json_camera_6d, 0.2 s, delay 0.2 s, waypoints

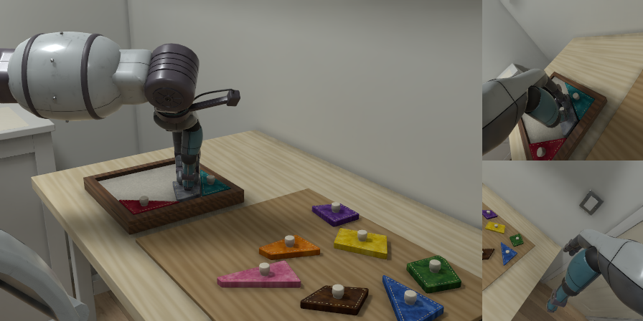R 305 15 477, 1 93 36, 73 -25 64, 119, tips 21 -13 152, 30 130 154, 6 130 155. L -102 33 1097, 1 93 36, 13 35 -93, 6, tips 21 -44 153, 34 -67 154, 9 -73 154. Base. Camera 476, -1 -93 -36
{"right": {"position": [0.305, 0.015, 0.477], "rotation": [-0.684, -0.252, 0.684, 0.729, -0.253, 0.636], "gripper": 0.119, "thumb": [0.021, -0.013, 0.152], "index": [0.030, 0.130, 0.154], "middle": [0.006, 0.130, 0.155]}, "left": {"position": [-0.102, 0.033, 1.097], "rotation": [0.991, -0.055, 0.121, 0.132, 0.352, -0.927], "gripper": 0.006, "thumb": [0.021, -0.044, 0.153], "index": [0.034, -0.067, 0.154], "middle": [0.009, -0.073, 0.154]}, "base": [0.000, 0.000, 0.000]}

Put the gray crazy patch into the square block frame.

{"right": {"position": [0.305, 0.014, 0.478], "rotation": [-0.684, -0.252, 0.684, 0.729, -0.253, 0.636], "gripper": 0.119, "thumb": [0.021, -0.013, 0.152], "index": [0.030, 0.130, 0.154], "middle": [0.006, 0.130, 0.155]}, "left": {"position": [-0.098, 0.039, 1.093], "rotation": [0.991, -0.055, 0.120, 0.132, 0.352, -0.927], "gripper": 0.002, "thumb": [0.021, -0.047, 0.152], "index": [0.033, -0.067, 0.154], "middle": [0.009, -0.071, 0.154]}, "base": [0.000, 0.000, 0.000]}
